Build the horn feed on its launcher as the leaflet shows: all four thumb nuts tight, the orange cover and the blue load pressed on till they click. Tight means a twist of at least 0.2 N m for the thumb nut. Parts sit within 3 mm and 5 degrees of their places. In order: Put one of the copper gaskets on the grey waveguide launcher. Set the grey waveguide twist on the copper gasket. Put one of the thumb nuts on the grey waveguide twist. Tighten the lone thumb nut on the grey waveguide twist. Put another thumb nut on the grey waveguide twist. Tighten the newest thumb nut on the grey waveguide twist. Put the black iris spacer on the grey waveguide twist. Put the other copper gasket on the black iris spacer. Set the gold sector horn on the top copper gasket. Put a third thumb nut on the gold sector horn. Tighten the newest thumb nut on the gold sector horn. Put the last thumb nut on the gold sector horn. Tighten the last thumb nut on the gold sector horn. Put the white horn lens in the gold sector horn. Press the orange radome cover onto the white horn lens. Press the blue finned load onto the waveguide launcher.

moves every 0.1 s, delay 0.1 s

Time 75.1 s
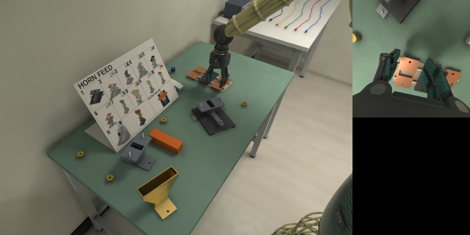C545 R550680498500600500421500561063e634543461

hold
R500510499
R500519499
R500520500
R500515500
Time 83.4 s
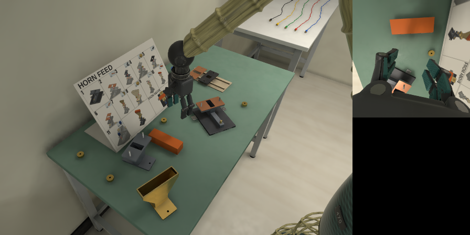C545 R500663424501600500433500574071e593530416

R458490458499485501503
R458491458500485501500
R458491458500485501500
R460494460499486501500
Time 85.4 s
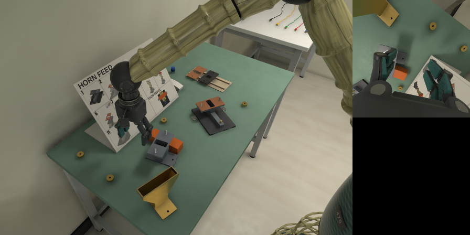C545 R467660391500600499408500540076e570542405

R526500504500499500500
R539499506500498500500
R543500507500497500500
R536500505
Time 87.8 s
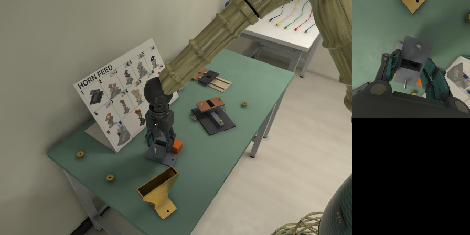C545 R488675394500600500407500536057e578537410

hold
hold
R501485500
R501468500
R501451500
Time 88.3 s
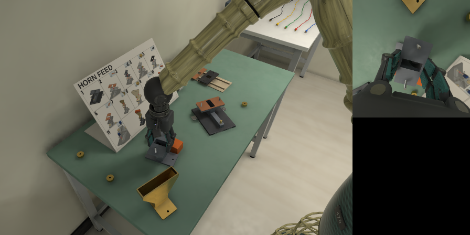C545 R488671394500600500407500536057e581535410

R503443501500499500500
R509443508500497500500
R519449516500494500500
R531464526500490500500
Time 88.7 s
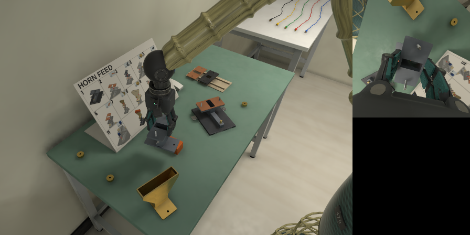C545 R491648397500600500406500533057e596527414

R540480534500486499500
R544495538500485499500
R545503538500485500500
R545507538500484500500
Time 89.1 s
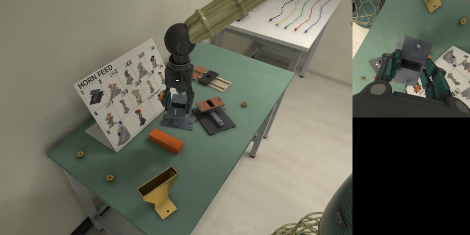C545 R508641412500600500401500514057e616526430

R546508538500484499500
R546509538500484499500
R543508536501485499500e544515537
R531505525501489499500e536528547
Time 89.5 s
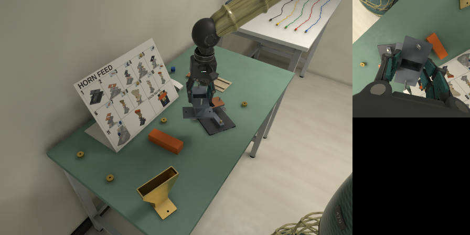C545 R527645428499600499401499490057e635531447

R518503514500494499500e525541555
R510503509500497499500e518547554
R509502508500497500500e515547547
R510501508500496500500e514543539
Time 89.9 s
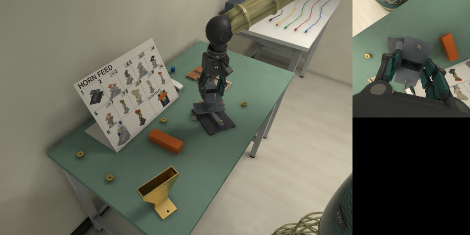C545 R535646435500600500402500481057e644549469

R510501507500496500500e513540533
R510502507500497500500e512539529
R510501508500497500500e511537526
R510501508500497500500e511537524
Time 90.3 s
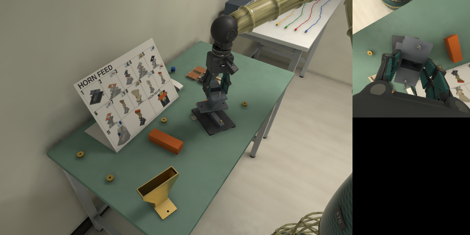C545 R539647439500600500403500476057e650566482

R514502511500495500500e513549527
R518503515500494499500e517563531
R521503517500493499500e517568529
R521504517500493500500e516564522
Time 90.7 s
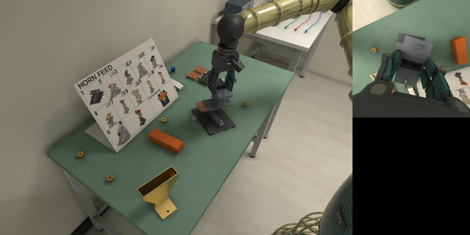C545 R546648444500600500405500469057e657592495

R520503516500493500500e515561517
R518502513500494499500e511551512
R510501507501496499500
hold
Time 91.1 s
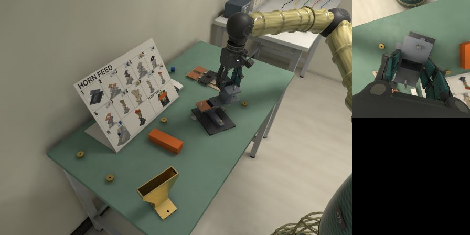C545 R554650451500600499408499460057e662613500

R500498498
hold
hold
hold
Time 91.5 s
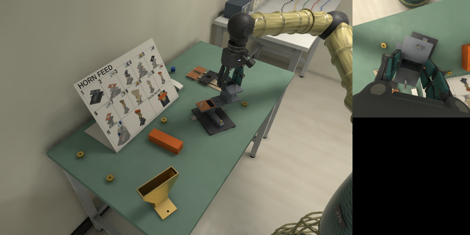C545 R554650451500600500409500459057e662612500

R500500501
hold
hold
hold
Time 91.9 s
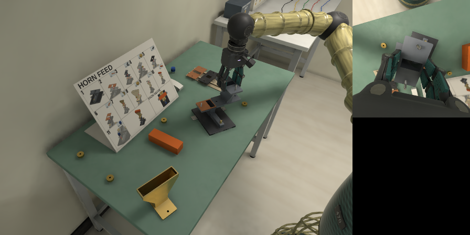C545 R554650451500600500409500459057e662612500

R500498498
R499498498
hold
hold
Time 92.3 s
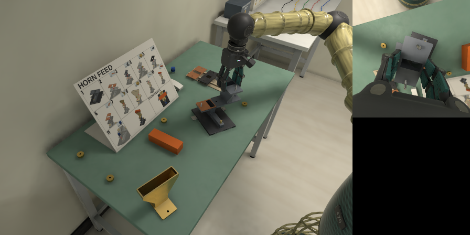C545 R554650451500600500409500459057e662611500

hold
R490500503e495495500
R479500506e486489499
R470502508499500500500e481478496
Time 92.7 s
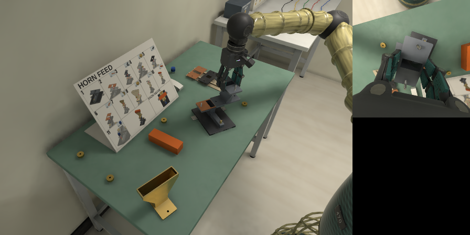C545 R551650452500600500409500459057e658609499

R467503510e479473494
R476504507e484483496
R489505503e492498499
R498503501e498505501
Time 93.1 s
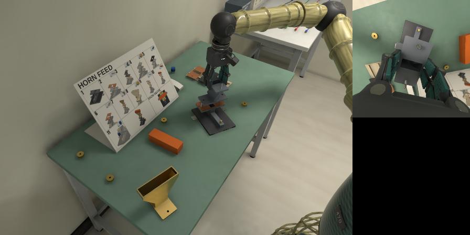C545 R540652455501600499409500459057e652601498

hold
hold
hold
R500499499
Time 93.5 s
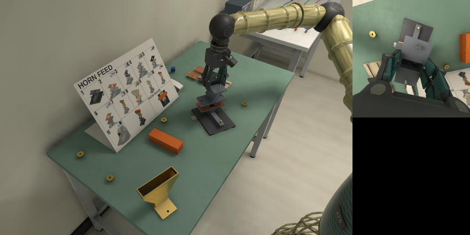C545 R539653456500600499409500459057e652602498

hold
R500499500
R500499500
hold
hold
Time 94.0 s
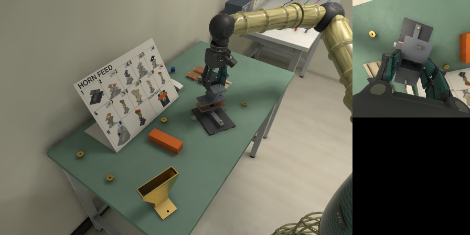C545 R539653456500600499409500459057e652603498

hold
R500500499
R500503499
R500504500e499505501
R500504500e499508502
R500505499e499508502
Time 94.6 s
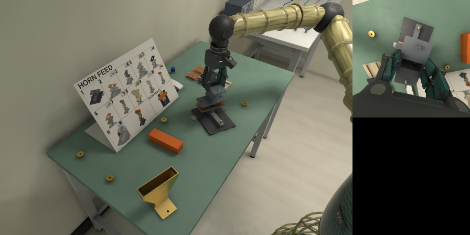C545 R539655456500600499409500459057e652605499

R500504499e498506501
R500504499e499505501
R501504499
R501504499
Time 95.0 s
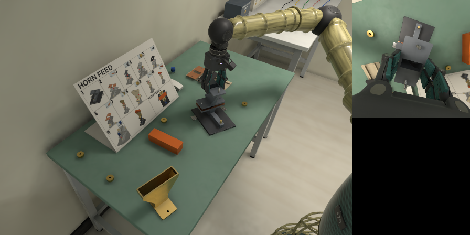C545 R539657456500600499409500459057e651607499

R500504499
R500505499
R500503499
hold
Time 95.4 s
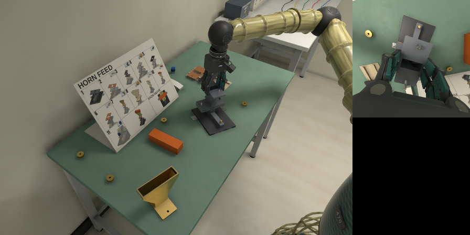C545 R539659456500600500409500459057e651607499

hold
R500502500500500500514
R500501500500500500509
hold
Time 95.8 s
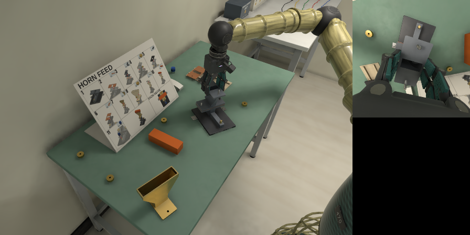C545 R539659456500600500409500459069e651607499

hold
hold
hold
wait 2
R500483499
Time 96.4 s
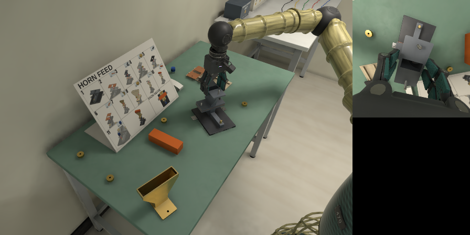C545 R539659456500600500409500459067e651607499

R502466500499500500503
R509453503499503500503
R519454507498507499491e511513503
R531483513497511499500e521541508
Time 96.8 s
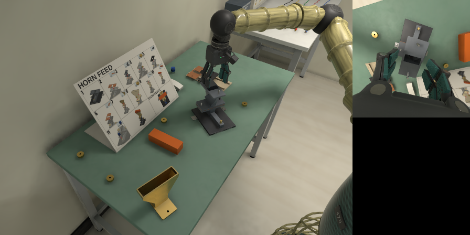C545 R542644457500600498407499462066e654607499

R540519518496514498494
R542538519495515498500
R539543516496514498495
R537544514496513498500
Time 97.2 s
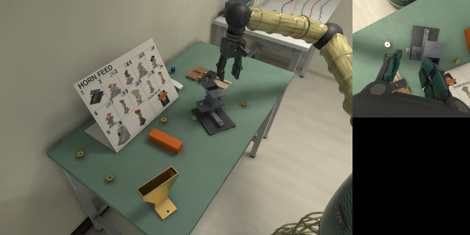C545 R558652465500600492402499482049e668638502

R536544513496512498500
R536544513496512498495
R535543513497513499500
R531538512497511499500e535547479
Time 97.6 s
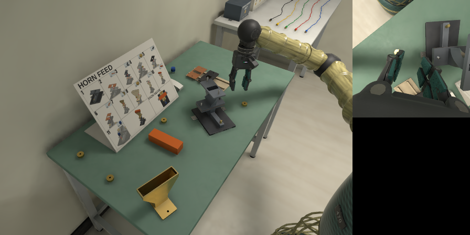C545 R573670471499599485400499500042e682670495

R525530510497508499500e535518485
R517519506499505499500e526503491
R507507501500503499500e511499497
R501500499500501499503
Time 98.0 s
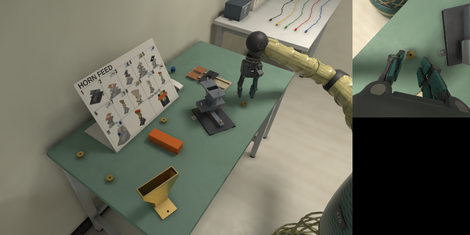C545 R583681475498598482401500511042e693675490

R500499499501500500503
R500500499501500500494
hold
R500500500
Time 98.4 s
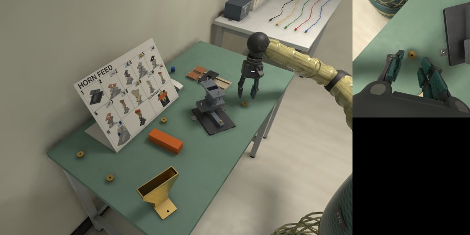C545 R583681475498598483401500512039e693675490

hold
hold
hold
hold
R500506499e505495500
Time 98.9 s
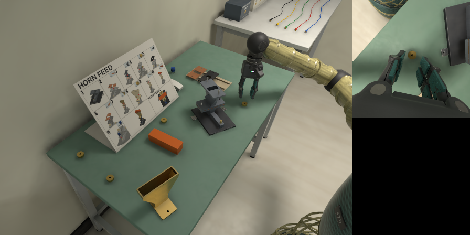C545 R583681475498598483401500512040e693675490

R500513500e511488500
R500518500e513487499
R500519500e512488499
R500514499e509491499
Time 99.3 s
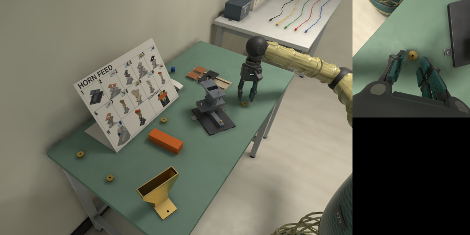C545 R583687475498598483401500511040e697670490

R500508499e506493500
R499503499e503496500
Re501499500
R500499500
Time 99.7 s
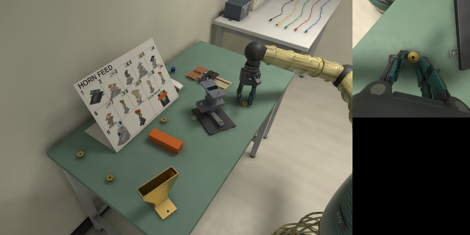C545 R583691475498598483401500511040e699668490

R500500500500500500474
hold
hold
hold
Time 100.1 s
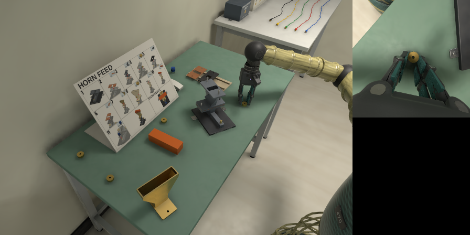C545 R583691475498598483401500511023e699668490

hold
hold
R494486498500508500500
R486473496500516500500
R476466493500525500500
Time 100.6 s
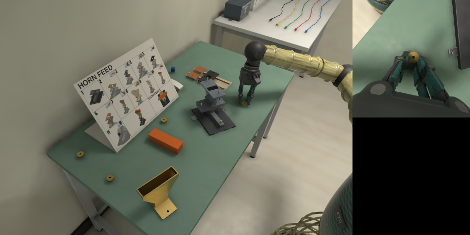C545 R581687475496598483402500520023e696665492

R469466490500532500500
R466466488500535500500
R465468488500536500500
R467471489500534500500
